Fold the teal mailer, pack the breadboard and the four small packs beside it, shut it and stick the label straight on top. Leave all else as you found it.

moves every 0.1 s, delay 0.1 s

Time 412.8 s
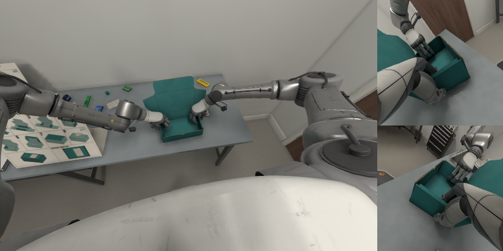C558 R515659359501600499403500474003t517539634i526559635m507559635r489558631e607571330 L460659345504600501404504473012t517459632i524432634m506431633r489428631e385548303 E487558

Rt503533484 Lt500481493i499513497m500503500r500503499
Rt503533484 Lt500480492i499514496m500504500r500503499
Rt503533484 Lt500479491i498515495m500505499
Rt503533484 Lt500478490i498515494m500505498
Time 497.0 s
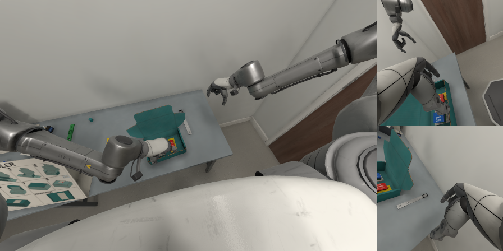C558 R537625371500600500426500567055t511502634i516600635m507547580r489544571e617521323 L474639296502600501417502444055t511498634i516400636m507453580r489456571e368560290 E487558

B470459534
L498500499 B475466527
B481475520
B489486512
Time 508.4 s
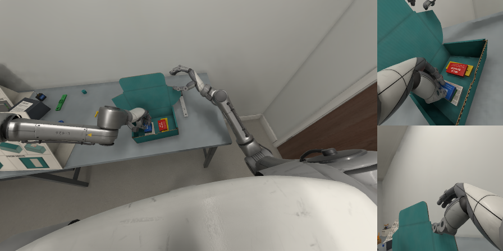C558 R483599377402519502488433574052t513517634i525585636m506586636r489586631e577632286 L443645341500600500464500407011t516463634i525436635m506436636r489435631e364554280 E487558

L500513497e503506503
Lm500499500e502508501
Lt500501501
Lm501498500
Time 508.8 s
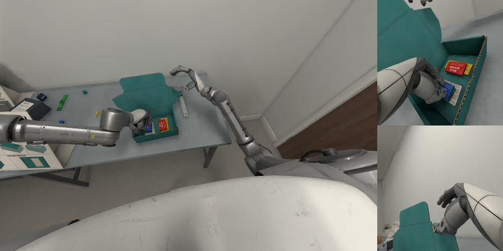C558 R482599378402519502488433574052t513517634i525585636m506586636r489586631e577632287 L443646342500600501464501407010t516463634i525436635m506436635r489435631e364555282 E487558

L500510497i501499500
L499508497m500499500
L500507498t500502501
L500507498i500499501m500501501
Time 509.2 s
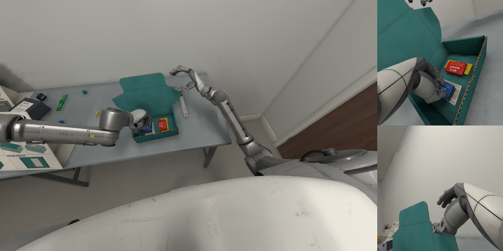C558 R482599378402519502488433574052t513517634i525585636m506586636r489586631e577632287 L443646341500600500464501407010t517462634i525436635m507435635r489435631e364554282 E487558

Lt499503502
hold
R499500500
R491500498
R481499495 L500508498500500500500t499504501m499500500
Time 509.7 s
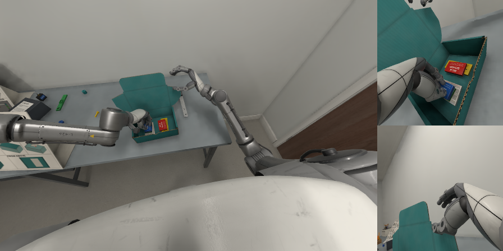C558 R482600377402519502488433574052t513517634i525585636m506586636r489586631e577632287 L443646341500600501464501407010t516462635i525435636m507436636r489435631e364554282 E487558

R475499493 Lm499499499
R475499494m500499500r500499500 Lt499505500i500499500
R480499495501500500500
R487500496503500501500t500501501i500498500m500498500r500499500
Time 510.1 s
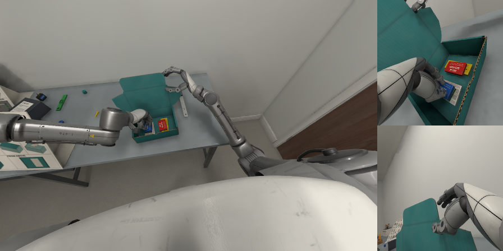C558 R472599375402519502488433573052t513517634i525585636m506585636r489585631e570634287 L443646341500600500464500407011t516462634i525436636m506435635r489435631e364554282 E487558

R492501497508498503500t500503500i500497500r500498500 Li500499500m501500500
R497501498514497504500t500501500i500498500r500499500 Lt499504501
R501500499516497505500t500502500i500498500m500499500r500498500 Lm500499500
R502499499516497506500t500506499i500496499m500497499r500497500 Lt500497499i500502499m500501500
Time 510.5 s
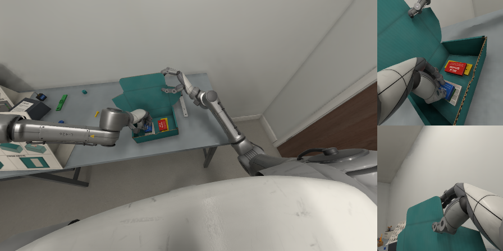C558 R469600374401515502490423563048t513519634i525583636m506583636r489584631e570633289 L443646341500600501464501407011t516463634i525436635m507435635r489435631e364554282 E487558

R501499498515497506500t500502500i500498500m500497500e476503500 Lt500492498i499505499
R501499497514497505500t500504500i500497500m500498500r500498500e486499507 Lt501491497i499506498m500502499
R502500498514496504500t500507499i500495499m500498499r500494500e492496511 Lt501491498
R501500498513496504500t500509498i500494499m500498499e493494513 Lt500493499
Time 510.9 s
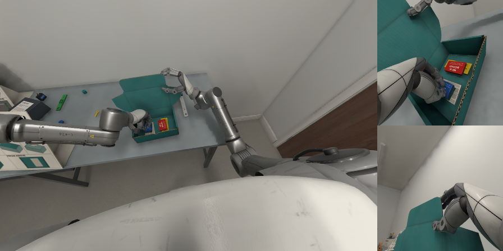C558 R469599373400507500494411545042t514522634i525580636m506580635r489581631e562634289 L443646341500600500464500407004t517459632i524441634m507436634r489435631e364554282 E487558

R501500498513496504500t500508499m500498500 Lt500495499
R502500498514496504500t500507499i500495500r500498500 Lt499497499
R501500498515495504500t500506499 Lt499500500i500499501
R501500499515495504500t500505499i500496499r500499500 Lt499501501
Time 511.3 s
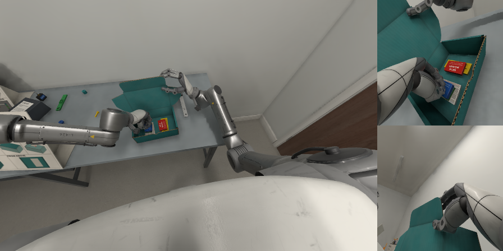C558 R470599372400502495497404527038t514524634i524578635m506578635r489575631e558632293 L443647341500600501464501407000t518454631i524442633m506438633r489435631e364554282 E487558

R501500499515495504500t500504499 Lt499502501m500499501
R501501498515495503500t500505500 Lt499502501i501497501
R502500498515495503500t500507499i501495500m500499500 Lt499504501
R502500498515495503500t500509498i501494499 Lt499505502i501496502
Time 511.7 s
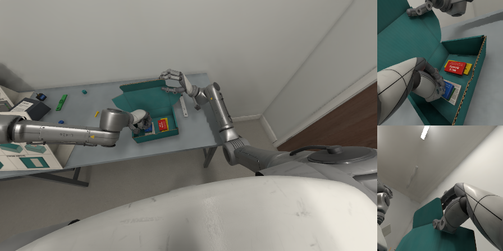C558 R470600371401499488500400507036t515526634i524578635m506578635r489574631e553629298 L443647341501600501464501407000t518455632i524442633m506438633r489435631e364555281 E487558

R502501499515495503500t500509498i500493499m500498499e496486523 Li500496502m500498502
R501501499515494502500t500508499i500492499m500497500r500499500 Lt499505502
R501501499515494501500t500505499m500497500r500497500 Lt499506502i501495502
R501501499515495501500t499504500i501492499m500497500r500496500
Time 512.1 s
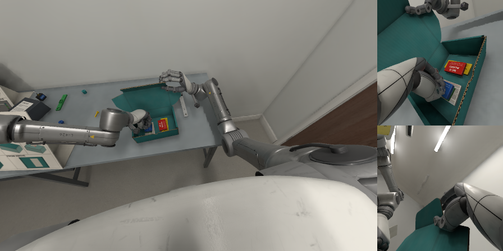C558 R470600370402498481504401487025t516534632i524576635m506575635r489574631e551624306 L443646341500600501464501407000t518455632i524442634m506438634r489435631e364555281 E487558

R501501498516495501500t499501500i501494499 Lt499507502
R501501499516494500500t499498501i501496499m501500500
R501501499516494500500t499495501i500498500e500478526 Li501495501
R501501499516494499500t498495501m500501500e505476527
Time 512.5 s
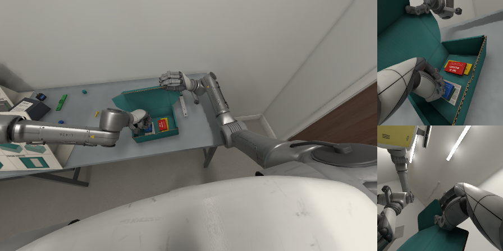C558 R470601369403501475507406467021t516535632i524572635m507573635r489570631e549618314 L443646341501600501464501407000t518456632i524442634m506438634r489435631e364555281 E487558

R502501499516494499500t499495501i501500500r500501500e506475525
R502501499516495499500t499495501m500500501r500502500e504476524 Li500496502
R501502498516495499500t499495501m500499501r500503500
R501502498516495499500i501501500m500500501
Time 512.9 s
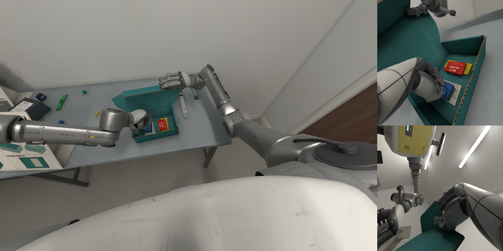C558 R470602368405508470509415449024t516533633i524573635m507574635r489572631e552611322 L443646341500600501464501407001t518456632i524440634m506438634r489435631e364555281 E487558

R500503498516496499500t500499500r500499500 Lt499506502
R500503499516496499500t500504499i500498499m500499499r500495500
R500503499516496498500t500508498i500495499m500497498r500496500
R500502499516497498500t500510498i500494499m500497499
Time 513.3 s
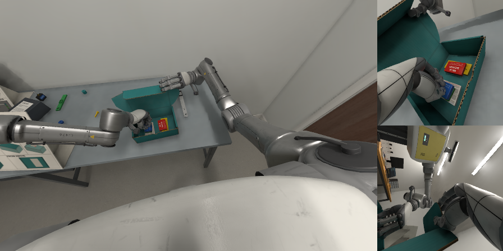C558 R470603368406514468512428432022t516535633i524573635m507573635r489570631e550606326 L443646341501600501464501407001t518457632i524441634m506438634r489435631e364555281 E487558

R501503499516497499500t501513496i500491498m500496499e501487510
R501504499516497499500t500514495i500489497m500496499e505486512
R500504499516498499500t500512495e507486511
R500504499516498499500t500514495i499486496m500497499r500498500e509486510
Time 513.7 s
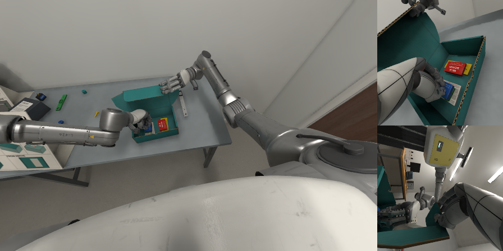C558 R470605368407523470513444418013t517540632i524571635m507568633r489569631e552602330 L443646341501600501464501407001t518457632i524441634m506438634r489435631e364554281 E487558

R500504499515499499500t501516494i499485496m500497499
R501505500515499499500t501516494i499485496m500497500r500498500
R500503500510499499500t500515494r500498500
Rt500513495r500498500
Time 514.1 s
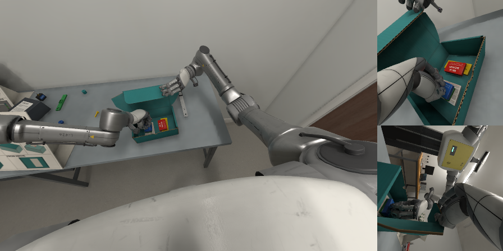C558 R470607368408529475513462408009t517542632i524570635m507565633r489567631e556600331 L443646341501600501464501407001t518457632i524440634m506438634r489435631e364555281 E487558

Rt499509497i500490497
R501500500501499500500t499506498i500491498m500501501
Rt499504499i500493499m500502501
Rt499503499i500494499m500503501
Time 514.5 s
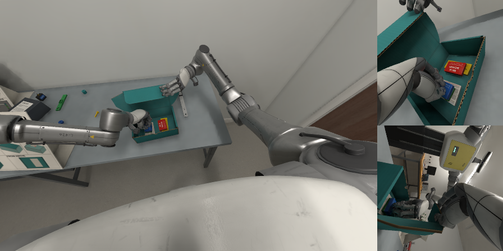C558 R470607368408530475513463408010t517541633i524570635m507565634r489565631e556600332 L443646341501600501464501407001t518457632i524440634m506438634r489435631e364555281 E487558

Rt499501500i500495499
Rt498499500i500497499m500502501
Rt498498500i500498499
Rt498498500m500502500
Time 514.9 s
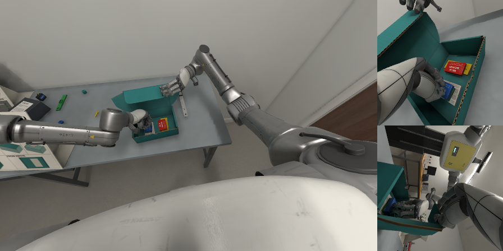C558 R470607368408530475513463408014t517539633i524569635m507568635r489565631e556599332 L443646341501600501464501407001t518457632i524440634m506438634r489435631e364555281 E487558

Rt499498500i501499500
Rt499501500
R500500499499499500500t499503499i500498500m500499500
R500499500493500501500t500501500i500499500m500499500
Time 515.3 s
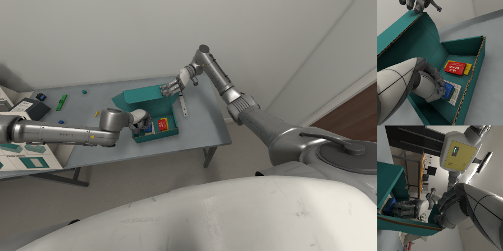C558 R470607368408530475513463408015t516537634i524569635m507569635r489565631e556599332 L443646341501600501464501407001t518457632i524440634m506438634r489435631e364555281 E487558

R499497500486501501500t500499500i500500499
R500497500482502501500m500501500r500501500
R500496500481502501500t500500499i500499500m500501500r500499500
R500496500480502501500t500499500i500499500r500501500
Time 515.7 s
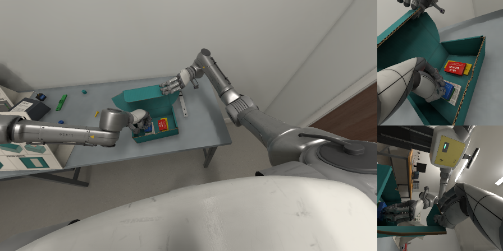C558 R470606368407524472511446417016t516537633i524570635m507569635r489565631e555600331 L443646341501600501464501407001t518457632i524441634m506438634r489435631e364555281 E487558

R500496500480502502500t500498500i500501500m500502500r500502500
R501496500481502502500t499496500i500504500m500503500r500504500
R500496500481502502500t499497500i500502500m500501500r500501500e500507494
R500496499480502501500t499495500i500504500m500502500r500503500e503509491
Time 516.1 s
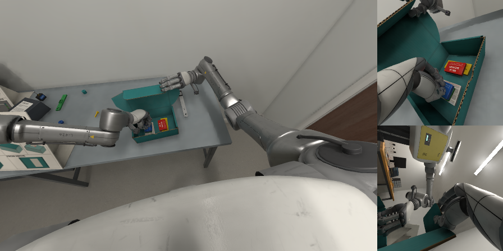C558 R471604368406515469510425434021t516535633i524572635m507571635r489568631e554604328 L443646341501600501464501407001t518457632i524441634m506438634r489435631e364554281 E487558

R502495500480503501500i500502500m500501500r500502500
R516496502481504501500t499496500i500503500r500502500
R531497506481505501500t499496500m500501500r500502500
R540498508480505501500t499496501i500502500r500505500e524519479
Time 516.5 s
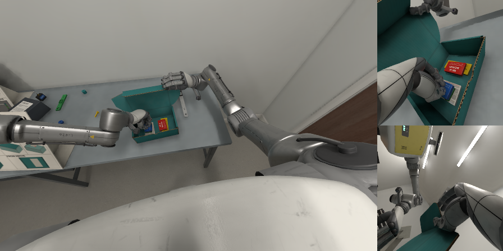C558 R475602369404506471507410457028t515530633i524576635m507572635r489570631e558609323 L443646341501600501464501407001t518457632i524440634m506438634r489435631e364554281 E487558

R540499508480505500500t499496500i501502500m500503500r500506500e519521476
R529501506481505498500t500498500i501500500e513520475
R516503504482504495500t500498500i501500500m500503500r500503500e506518476
R509504502481504494500t500498500r500502500
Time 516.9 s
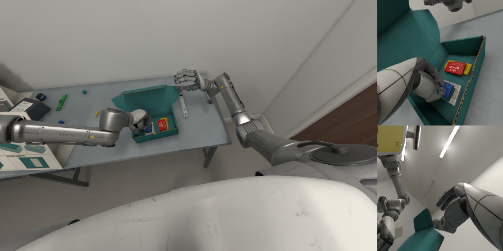C558 R488601372403502477502401483034t515526634i525577635m507575635r489576631e567618314 L443646341500600501464501407001t517457632i524441634m506438634r489435631e364554281 E487558

R508505502481504494500t499497500i500501500m500503500r500502500
R508506503482504494500i500502500r500502500
R508506504482503493500t500498500m500502500r500502500
R507505505481503493500t500497500i500502500m500502500r500503500
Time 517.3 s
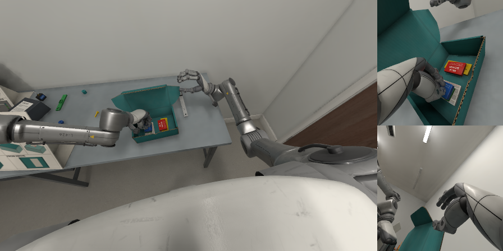C558 R491604374402506481492401510039t514523634i525579635m507579635r489579631e572623305 L443646341501600501464501407001t517457632i524441634m506438634r489435631e364554281 E487558

R506505505481504493500
R505506506482504493500t499497500i500503500m500503500r500503500
R504506508482504493500i500502500e522496496
R504506509482504493500t499497500i500503500m500503500r500503500e523493499
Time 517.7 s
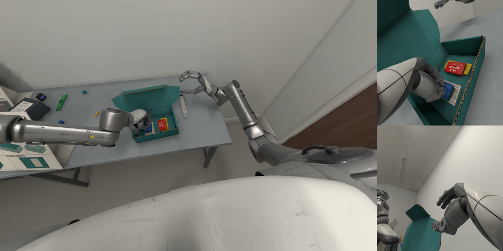C558 R494607377402512483483409537045t514520634i525582635m507581635r489582631e581624300 L443646341501600501464501407001t517457632i524441634m506438634r489435631e364554281 E487558

R503506509482503493500r500501500e522491500
R503507509482503493500t499497500i500503500m500503500r500503500e522489502
R502508509482504493500t500499500i500501500m500501500r500501500e523486505
R502508509482504493500t500497500i500503500m500503500r500503500e524483508
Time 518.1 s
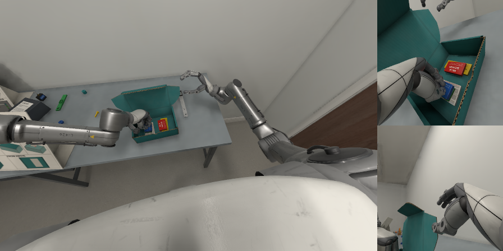C558 R495610381403517483476424561051t513517634i525585635m507585635r489585631e590621300 L443646341501600501464501407001t517457632i524441634m506438634r489435631e364555281 E487558

R502508510482504492500t500499500i500501500m500501500e525479511
R502507510482503492500t499497500i500503500m500503500r500504500e524475515
R501507510482503492500t500499500i500501500m500501500r500501500e523470519
R501508510482503492500t499496500i500504500m500504500r500503500e522465522
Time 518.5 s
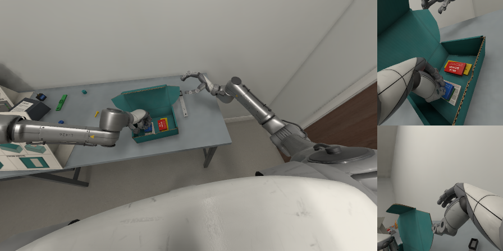C558 R496613385404523482472447580056t513515634i525587635m507587635r489588631e601612305 L443646341500600501464501407001t517457632i524441634m506438634r489435631e364555281 E487558

R501507510482504492500e520459525
R502507511482504492500e517454528
R502508510482503492500e512451530
R501508510482503492500e506449531
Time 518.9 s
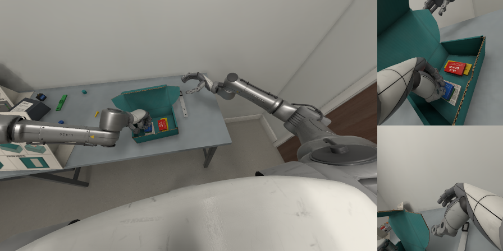C558 R496617390406528480472473592062t512512634i525590635m507590635r489591631e609596314 L443646341500600501464501407001t517457632i524441634m506438634r489435631e364554281 E487558

R501508510482503492500e500447532
R501508511482503492500
R502508511483503492500
R502504507489502494500
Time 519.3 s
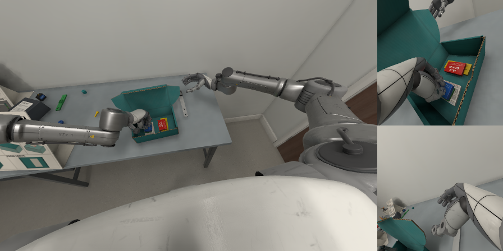C558 R497620394408531475475502597062t512512634i525590635m507590635r489591631e610576326 L443646341500600501464501407001t517457632i524441634m506438634r489435631e364554281 E487558

R501501502
hold
hold
hold
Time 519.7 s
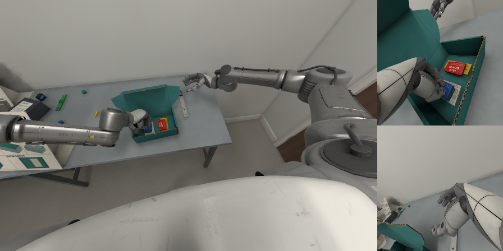C558 R497621395409533474476509597063t512512634i525590635m507590635r489591631e608567331 L443646341500600501464501407001t517457632i524441634m506438634r489435631e364554281 E487558

hold
R498499500
R498500501
hold
hold
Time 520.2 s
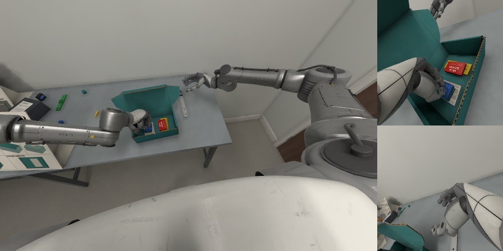C558 R497621396409533474476509597063t512512634i525590635m507590635r489591631e608567331 L443646341500600501464501407001t517457632i524441634m506438634r489435631e364554281 E487558

hold
R481505495
R464511491501499500500
R459513489502499500500
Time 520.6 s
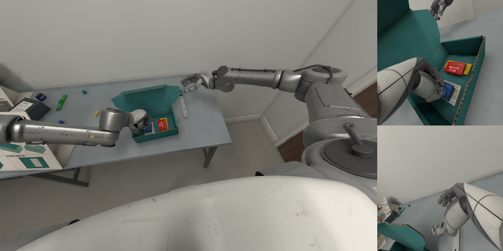C558 R492623394409533474476509597063t512512634i525590635m507590635r489591631e606567332 L442646341500600501464501407001t517457632i524441634m506438634r489435631e363554281 E487558

R467511487502499500500
R486505480
R503500473
R507497469
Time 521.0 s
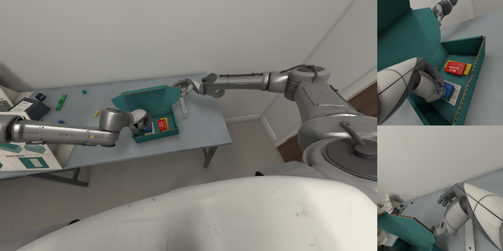C558 R483627388410534474474507596062t512512634i525590635m507590635r489591631e599569336 L443646341501600501464501407001t517457632i524441634m506438634r489435631e364554281 E487558

R499497468
R489498470
R481498473
R474498478t499495500
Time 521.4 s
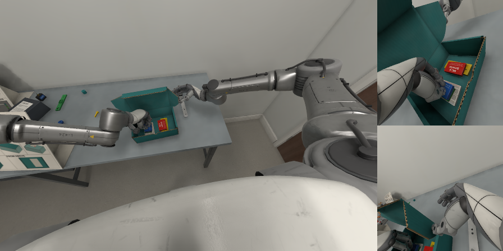C558 R481626375409534474475507597059t513515634i525590635m507590635r489591631e602563336 L443646341500600501464501407002t517457633i524440634m506438634r489435631e363554281 E487558

R471498484t500499500i500498500m500499500r500498500
R474499490t500501500i500496500m500495500r500496500
R480500495t500508500m500499500r500495500
R486501497t501519499i499491500m500496500r500496500
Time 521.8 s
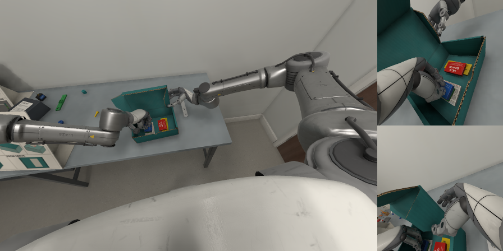C558 R471626370410534474474507596057t513514634i525587635m507588635r489588631e594561340 L443646341501600501464501407002t517457633i524440634m506438634r489435631e364554281 E487558

R488501497t501521497i499490499m500496499r500497500
R490501497t500510499i499495500m500497500r500498500
R492501498t499502500i500498500m500496500r500496500
R494500499t499499500m500496500r500493500
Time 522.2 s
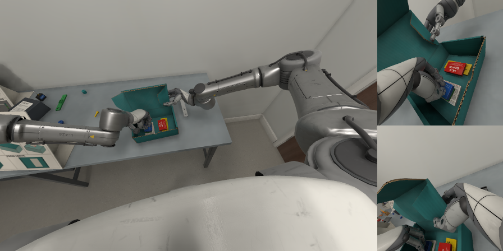C558 R467626369410534474474507596035t515531632i524579635m507584635r489584631e589561342 L443646341501600501464501407002t517457633i524440634m506438634r489435631e364554281 E487558

R494500499t499500500i500498500m500496500r500493500
R495501500t499501500i500498500r500495500
R495501500t499502500
R495501500t500502500i500498500m500498500r500498500
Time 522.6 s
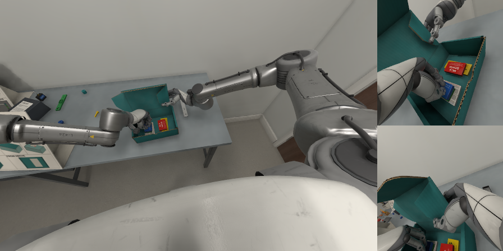C558 R465627369410534473474507596033t515529633i524577635m507580635r489576631e587561343 L443646341501600501464501407002t517457633i524440634m506438634r489435631e364554281 E487558

R496500500t500503500
Rt500503500
R499500500t500503500i500498500m500498500r500498500
R499500500t500503500
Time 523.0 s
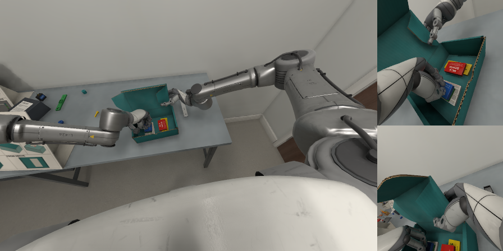C558 R464627369410534474474507596029t515531633i524575635m507578635r489574631e586561343 L443646341501600501464501407002t517457633i524440634m506438634r489435631e364554281 E487558

Rt500503499i500498499m500498500r500498500
Rt500505499i500497499m500498500r500498500
Rt500506499i500497500m500498500
Rt500507499m500498500
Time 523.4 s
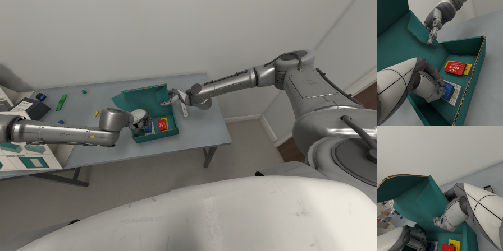C558 R464627369410534474474507596024t516533633i524572634m507575635r489572631e586562343 L443646341501600501464501407002t517457633i524440634m506438634r489435631e364554281 E487558

Rt500507499i500497500m500497500r500499500
Rt500508498i500496499m500497500r500498500
Rt500509498i500495499m500496500r500497500
Rt500510497i500495499m500497499r500497500
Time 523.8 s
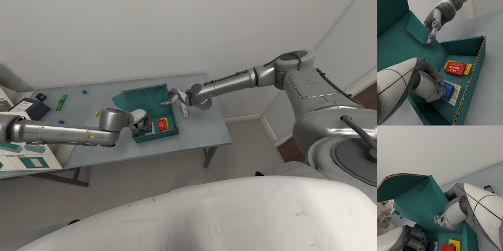C558 R463627369410534474474507596015t517538632i524568634m507572635r489570631e586562343 L443646341501600501464501407002t517457633i524440634m506438634r489435631e364554281 E487558

Rt500509497i500495499m500497499
Rt500509497i499494498m500497499r500498500
Rt499508497i499494498r500498500
Rt500509497i499493498m500497500
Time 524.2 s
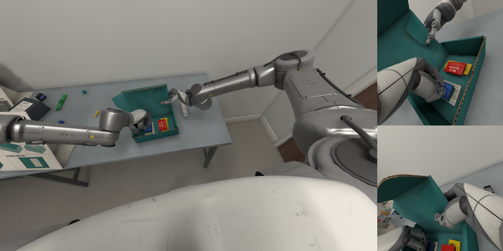C558 R463627369410534474474507596007t518543631i524566634m507568633r489567631e586562343 L443646341501600501464501407002t517457633i524440634m506438634r489435631e364554281 E487558

Rt500510497i499492498r500499500
Rt500512496i499491498m500498500r500499500
Rt500513495i499490497m500497499r500498500
Rt500515494i499488496m500496499r500498500
Rt500516494r500498500
Rt500518493i499487496m499496499
R501499500t500519492i499486495m499495498r500496498
Rt501521491i498485494r500495498
Rt501522490i498484494m500494498
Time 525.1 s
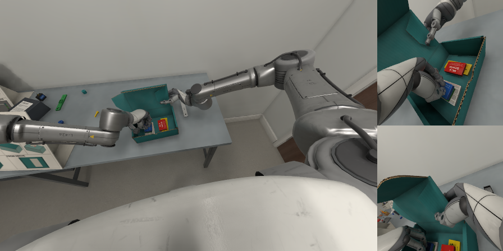C558 R464627369410534474474507596004t518544632i524564635m506564634r489564631e586561343 L443646341501600501464501407002t517457633i524440634m506438634r489435631e364554281 E487558

Rt501523490r500497499
Rt501524489i498483494m500494498
R501499499t500520491i498487495m500495498
R503499499t499513495i499491497m500497499r500498499
R505499499t499507498i500495499m500499500r500499500
R506499498t500501500i501500500m500499500r500499500
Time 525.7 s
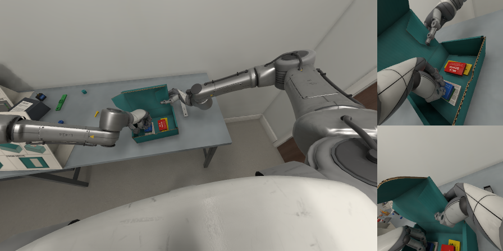C558 R464627369410534474474507596004t518544632i524564635m506564634r489563631e587562343 L443646341501600501464501407002t517457633i524440634m506438634r489435631e364554281 E487558

R507498498t500500499i500500499m500500499r500500499
R508498499t500500499i500500499m500500499r500500499
R507499499t500502499i499499499m500498499r500498499
R507499500t500502500i499499500m500498500r500498500
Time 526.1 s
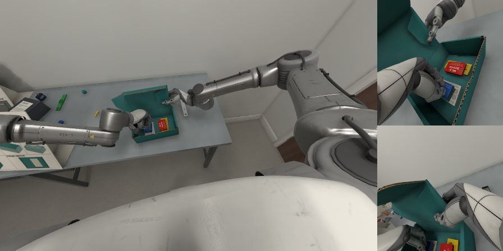C558 R466626368410534474474507596009t517541633i525566635m506566635r489566632e589561342 L443646341501600501464501407002t517457633i524440634m506438634r489435631e364554281 E487558

R507499501t500498500i499503500m500503499r500503499
R508499501t498489500i500509500m500509499r500505499
R507499501t499493500i501504500m500504499
R507499501t499491500i501504500m500504500r500505500
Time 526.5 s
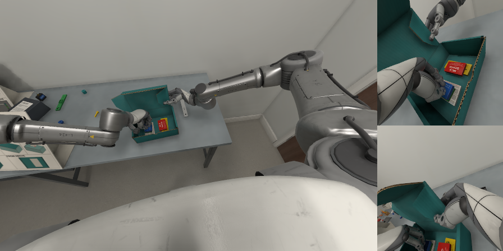C558 R469626369410534474474507596018t516536633i524570635m506570634r489569631e591561342 L443646341501600501464501407002t517457633i524440634m506438634r489435631e364554281 E487558

R507499502t499493500i501503500m500503501r500504500
R509499502t498489500i500506500m500507501r500506500
R510499502t499493500m500504500
R510499502t499493500i500506500m500506500r500506500
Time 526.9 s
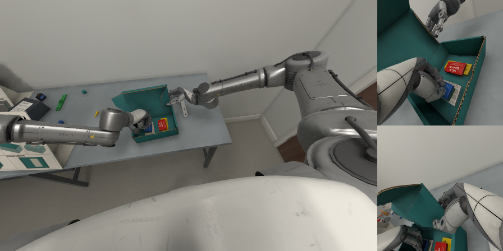C558 R472626370410534474474507596036t514524633i525576635m507576635r489575631e594560341 L443646341501600501464501407002t517457633i524440634m506438634r489435631e364554281 E487558

R510499502t500498500
R510499502t499497500i500507500m500507500r500507500
R508499501t499495500i500508500m500508500r500508500
Rt499492500i500510500m500510500r500510500
